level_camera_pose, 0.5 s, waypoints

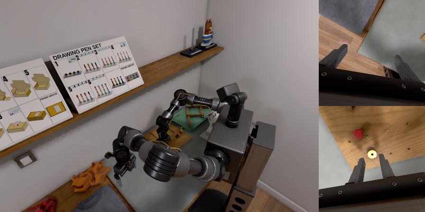R -11 1139 967, 0 100 1, 78 0 62, 33. L -197 840 545, 0 100 0, 49 0 87, 110. Base. Camera 1201, -2 59 80, 100 4 0
R497785492500600501578500562033 L451710386500600500549500587110 B500500500

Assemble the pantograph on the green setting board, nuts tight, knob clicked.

R498794492500600500578500562034
